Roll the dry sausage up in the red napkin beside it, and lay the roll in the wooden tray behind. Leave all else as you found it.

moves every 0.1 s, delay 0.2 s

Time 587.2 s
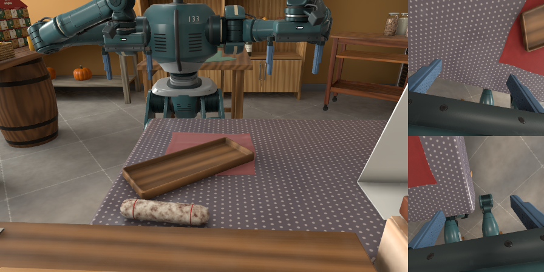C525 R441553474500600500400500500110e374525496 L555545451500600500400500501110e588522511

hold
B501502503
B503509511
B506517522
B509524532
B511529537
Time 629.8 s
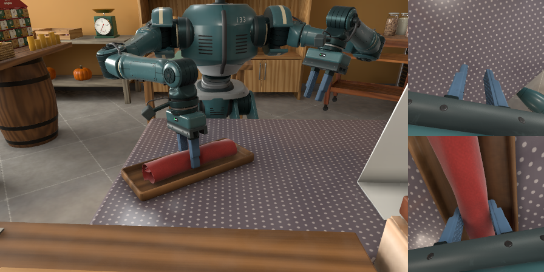C525 R487591411507599490446512583040e432540471 L572564453472594482446500584029e636538515

hold
R500500500500500500517
hold
hold
hold
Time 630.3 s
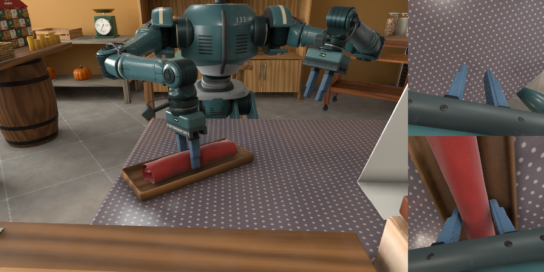C525 R487591411507599490445512583050e432540471 L572564454472594482446500584029e636538515

R500498500
R499486502
R498472504
R497466507
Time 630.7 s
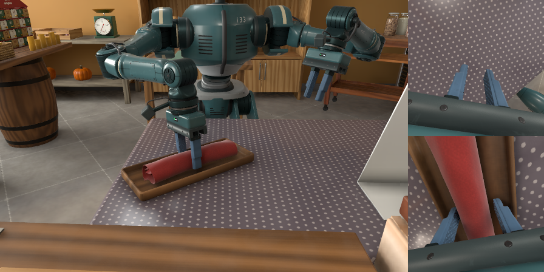C525 R487590411507599490445512583057e432540471 L572564453472594482446500584029e636538515

R496467512
R494469521
R491470531
R490473538
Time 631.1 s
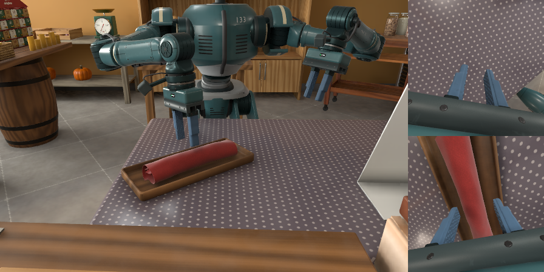C525 R486575415507599490446513583057e428534471 L572564453472594482446500584029e636538515

R490473541
R490474541
R490477537
R494486523
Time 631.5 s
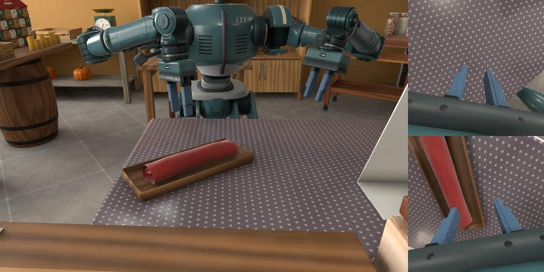C525 R482563432507599489446513583057e418530476 L572564453472594482446500584029e636538515

hold
hold
hold
hold
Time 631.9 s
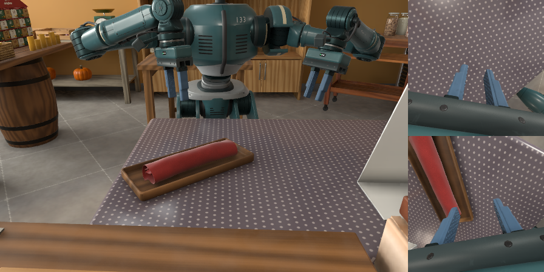C525 R479558440507599490446513583057e413528479 L572564453472594482446500584029e636538515

hold
hold
hold
hold
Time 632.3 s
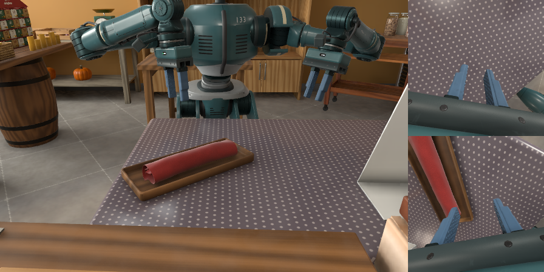C525 R479558440507599490445512583057e413528479 L572564453472594482446500584029e636538515

hold
hold
hold
